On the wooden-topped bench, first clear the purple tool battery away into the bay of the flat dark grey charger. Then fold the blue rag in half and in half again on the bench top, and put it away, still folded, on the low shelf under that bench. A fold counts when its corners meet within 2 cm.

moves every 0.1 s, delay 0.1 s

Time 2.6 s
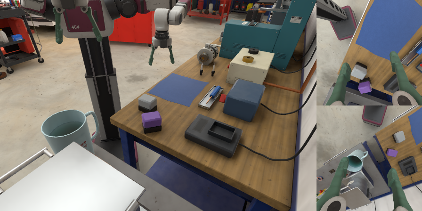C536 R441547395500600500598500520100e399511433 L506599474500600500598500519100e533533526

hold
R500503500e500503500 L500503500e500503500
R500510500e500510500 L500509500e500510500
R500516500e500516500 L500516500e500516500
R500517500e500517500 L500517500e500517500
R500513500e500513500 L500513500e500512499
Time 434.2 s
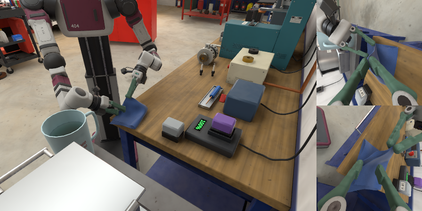C536 R457638425564564542576441475034e386586446 L465626436463560429494574567002e489602533

hold
R500501500
hold
hold
hold
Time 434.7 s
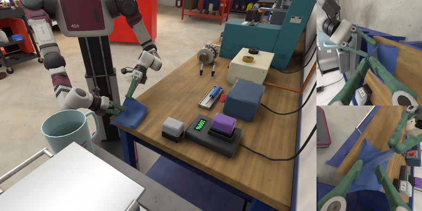C536 R457638425564564542576441475034e386586446 L465626436463560429494574567002e489602533

hold
hold
hold
hold
hold
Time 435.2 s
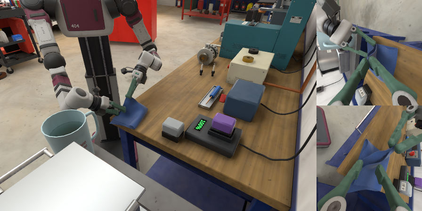C536 R457638425564564542576441475034e386586446 L465626435463560429494574567002e489602533

hold
hold
hold
hold
hold
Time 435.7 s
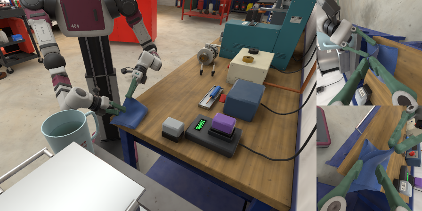C536 R457638425564564542576441475034e386586446 L465626435463560429494574567002e489602533

hold
hold
hold
hold
hold
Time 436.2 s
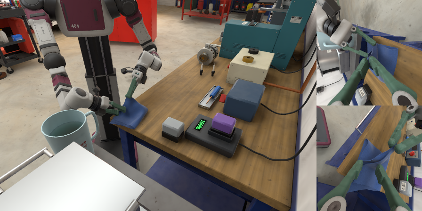C536 R457638425564564542576441475034e386586446 L465626436463560429494574567002e489602533

hold
hold
hold
hold
hold
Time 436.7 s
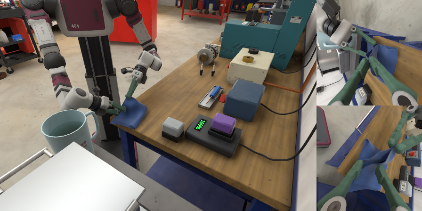C536 R457638425564564542576441475034e386586446 L465626436463560429494574567002e489602533

hold
hold
hold
hold
hold
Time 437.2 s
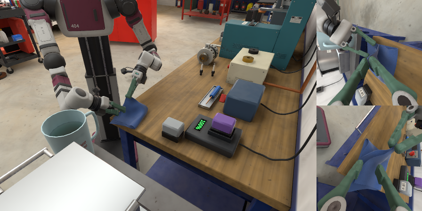C536 R457638425564564542576441474034e386586446 L465626435463560429494574567002e489602533

hold
hold
hold
hold
hold
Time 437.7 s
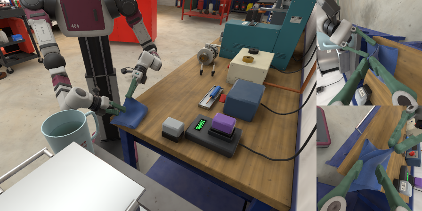C536 R457638425564564542576441475034e386586446 L465626435463561429494574567002e489602533

hold
hold
hold
hold
hold
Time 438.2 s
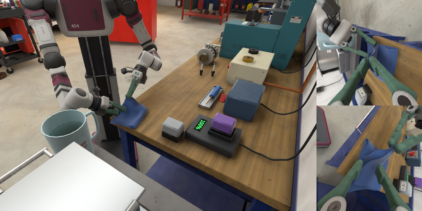C536 R457638425564564542576441475034e386586446 L465626436463560429494574567002e489602533

hold
hold
hold
hold
hold
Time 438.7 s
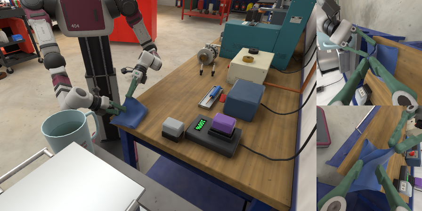C536 R457638425564565542576441475034e386586446 L465626436463560429494574567002e489602533

hold
hold
hold
hold
hold
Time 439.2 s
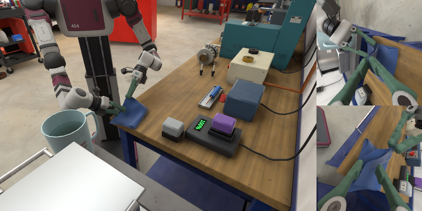C536 R457638425564564542576441475034e386586446 L465626435463561429494574567002e489602533

hold
hold
L499502501499501499500
L498504502499502498500
L497506502498503497500
L497508502498503496500
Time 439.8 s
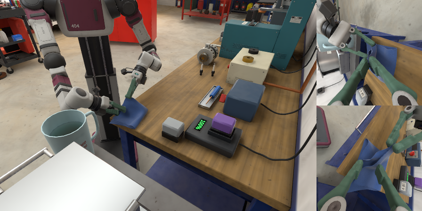C536 R457638425564565542576441475034e386586446 L465628436463560429498576565002e487602534

L496509503498503496500
L496510504498504495500
L497510504498505495500
R500501500 L497511505498505495500
L497511505498504495500
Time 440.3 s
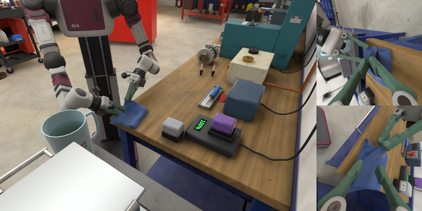C536 R457638425564564542576441475034e386586446 L463633438463561430509578562002e483603536

L497510504498504495500
L497508504499503496500
L498507504499503496500
L499507503499503497500
L499506502499502498500
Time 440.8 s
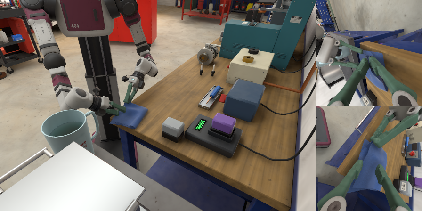C536 R457638425564564542576441475034e386586446 L461638441463562430520578559002e478604538

L499506502
L499507501
L500506500
L500505499
hold
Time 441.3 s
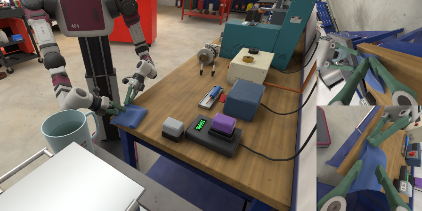C536 R457638425564564542576441475034e386586446 L461641441463561430522579558002e476604539

hold
hold
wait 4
L500501500
R500501500 L500502500
L500502500
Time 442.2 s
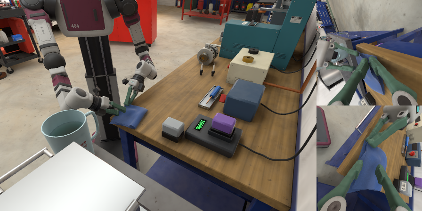C536 R457639425564564542576441475034e386586446 L461642441463561430522579558002e476604539

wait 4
L500501500
L500502500
R500501500
L500502500
hold
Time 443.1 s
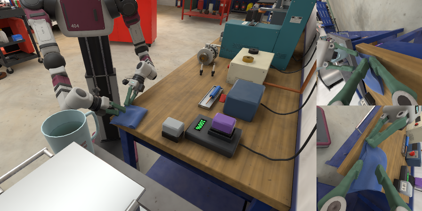C536 R457639425564564542576441475034e386586446 L461642441463561430522579558002e475604539

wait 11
L500503499
hold
hold
R500501499
R500501498
R499501497
R499501496
R499501495
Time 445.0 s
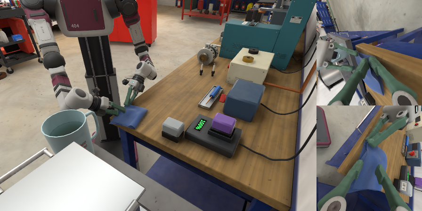C536 R457639425564564542576441474034e386585445 L461642441463561430522579557002e475604539

R499501494
R499501494
R499501495
R499501496
R499501497
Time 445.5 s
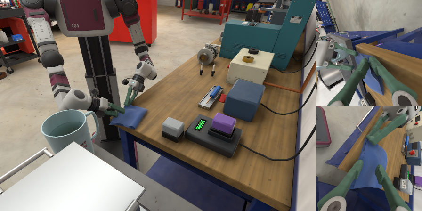C536 R456639423564564542576441474034e386583443 L461642441463561430522579557002e475604539

hold
hold
hold
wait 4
L500503499
hold
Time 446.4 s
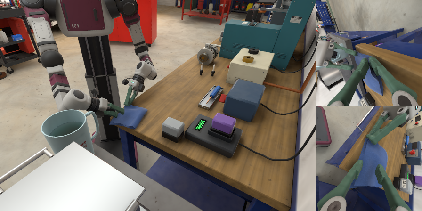C536 R456639422564564542576441475034e386582442 L461642441463561430522579558002e475604539

hold
L500503499501500500500
hold
hold
hold
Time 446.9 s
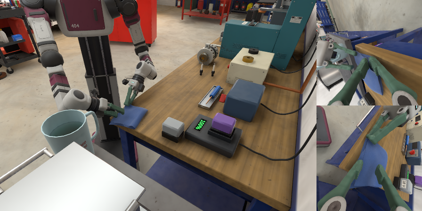C536 R456639422564565542576441475034e386582442 L461642441463562430522579558002e475604539

hold
hold
hold
hold
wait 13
R500501498
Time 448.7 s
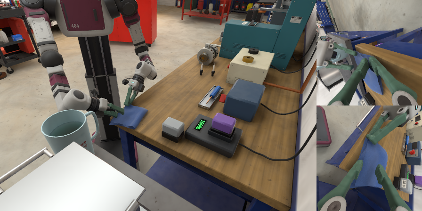C536 R456639422564564542576441475034e386582442 L461642441463562430522579558002e475604539

R500501497
R499501496
R499501496
R499501496
R499501496
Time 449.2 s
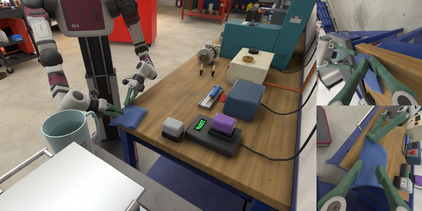C536 R456639421564564542576441474034e386580441 L461642441463562430522579558002e475604539

R500501496
R500501497
hold
hold
hold
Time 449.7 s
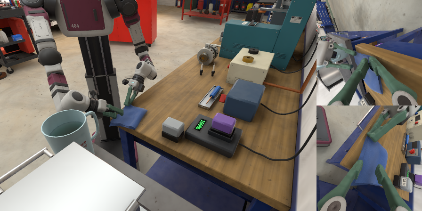C536 R455639420564564542576441475034e387578440 L461642441463562430522578558002e475604539

hold
hold
hold
hold
hold
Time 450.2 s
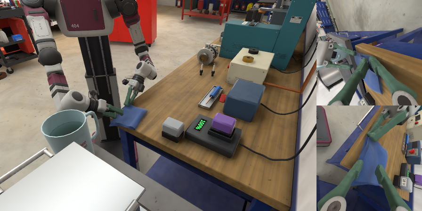C536 R455639420564564542576441475034e387578440 L461642441463562430522578558002e475604539

hold
L500503499
hold
hold
hold
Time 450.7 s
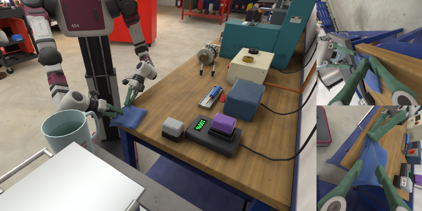C536 R455639420564565542576441475034e387578440 L461642441463562430522579558002e475604539

hold
hold
hold
hold
hold
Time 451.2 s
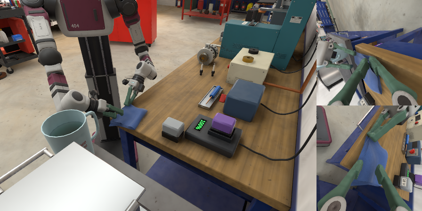C536 R455639420564564542576441475034e387578440 L461642441463562430522579558002e475604539

hold
hold
hold
hold
hold
hold
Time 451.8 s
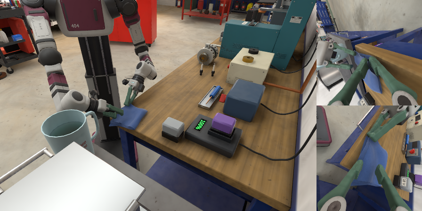C536 R455639420564565542576441475034e387578440 L461642441463562430522579558002e475604539

hold
hold
hold
hold
hold
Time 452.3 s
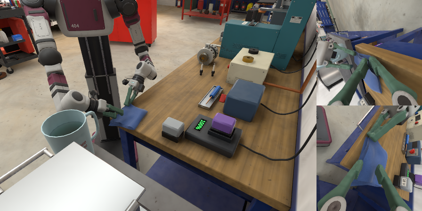C536 R455639420564564542576441475034e387578440 L461642441463562430522579558002e475604539

hold
hold
hold
hold
hold
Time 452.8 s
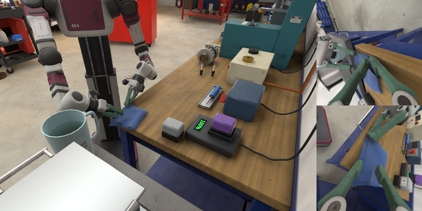C536 R455639420564565542576441475034e387578440 L461643441463562430522578558002e475604539

hold
hold
hold
hold
hold
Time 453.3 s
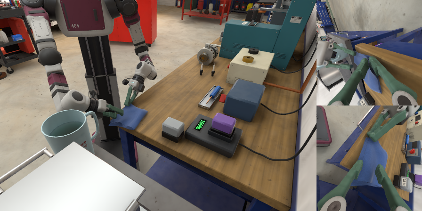C536 R455639420564565542576441475034e387578440 L461642441463561430522579558002e475604539

hold
hold
hold
hold
hold
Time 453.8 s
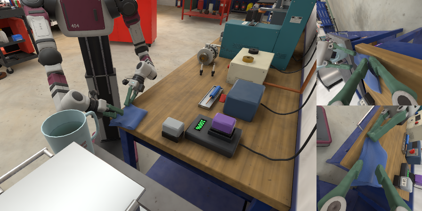C536 R455639420564565542576441475034e387578440 L461643441463562431522578558002e475604538

hold
hold
hold
hold
hold
hold
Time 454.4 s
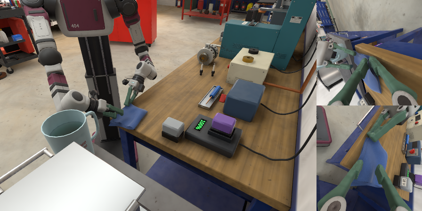C536 R455639420564565542576441475034e387578440 L461642441463562430522578558002e475604539

hold
hold
hold
hold
hold
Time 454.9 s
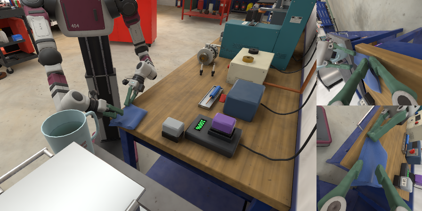C536 R455639420564565542576441475034e387578440 L461642441463562430522578558002e475604539

hold
hold
hold
hold
hold
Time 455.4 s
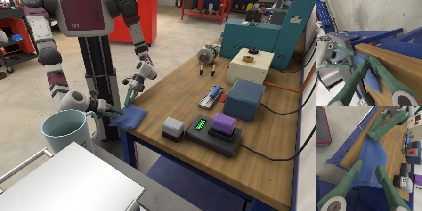C536 R455639420564565542576441475034e387578440 L461643441463562430522578558002e475604539

hold
hold
hold
hold
hold
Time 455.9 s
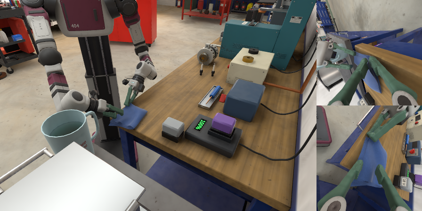C536 R455639420564564542576441475034e387578440 L461642441463562430522578558002e475604539

hold
hold
hold
hold
hold
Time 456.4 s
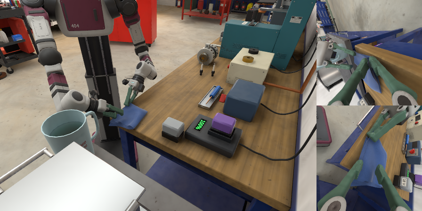C536 R455639420564564542576441475034e387578440 L461643441463562431522578558002e475604539

hold
L500498499
L501494499
L501490498
L501489497
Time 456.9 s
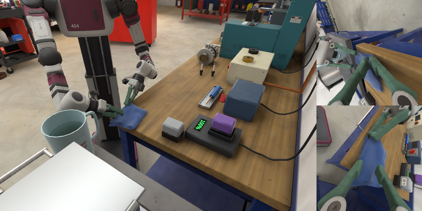C536 R456639420564564542576441474034e387578440 L461641441463562431522578558002e476604539

L499491492
L498494487
L497499485
L497503485
L497506490
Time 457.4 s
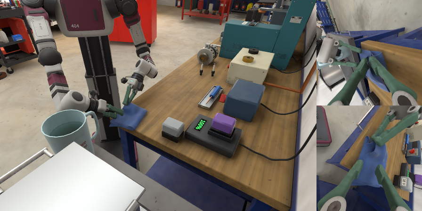C536 R456639420564564542576441475034e387578440 L461638436463562431522578558002e478605534

L498508494
L499509497
L500507499
L501505500
L501504500
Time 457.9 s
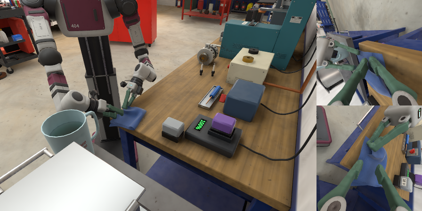C536 R456639420564564542576441475034e387578440 L460642433463562431522578558002e476606531

L500503500
hold
hold
hold
hold
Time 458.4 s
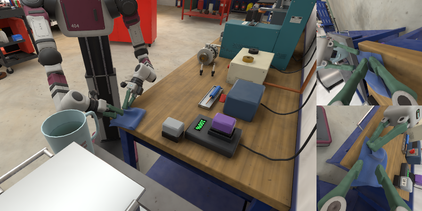C536 R455639420564564542576441475034e387578440 L460642433463562430522578558002e475606531

hold
hold
hold
hold
hold
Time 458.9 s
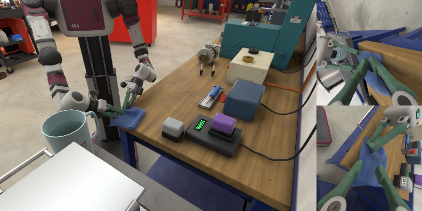C536 R455639420564565542576441475034e387578439 L460642434463562430522579558002e475606531

hold
hold
hold
hold
hold
hold
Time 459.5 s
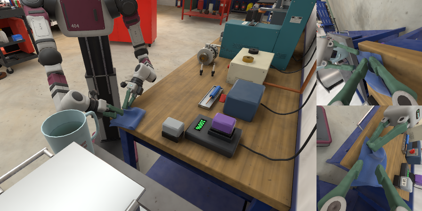C536 R455639420564564542576441475034e387578440 L460642434463562430522578558002e475606531

hold
hold
hold
hold
hold
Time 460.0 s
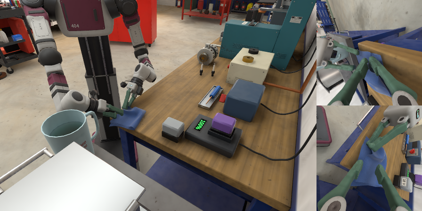C536 R455639420564564542576441475034e387578440 L460642434463562430522579558002e475606531

hold
hold
hold
hold
hold
hold
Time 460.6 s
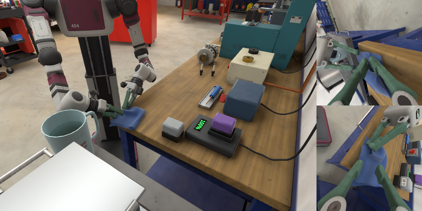C536 R455639420564565542576441475034e387578440 L460642434463562430522579558002e475606531

hold
hold
hold
hold
hold
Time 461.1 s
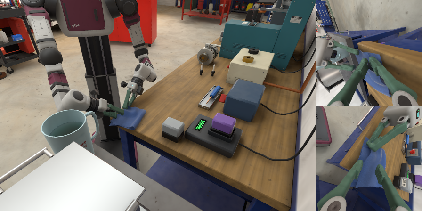C536 R456639421564565542577441475034e387578440 L460642434463561430521579558002e475606531

L500502499
hold
hold
R500501499
hold
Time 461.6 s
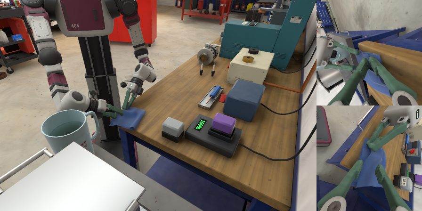C536 R455639420564565542576441475034e387578439 L460642434463562430522579558002e475606531

hold
hold
hold
hold
hold
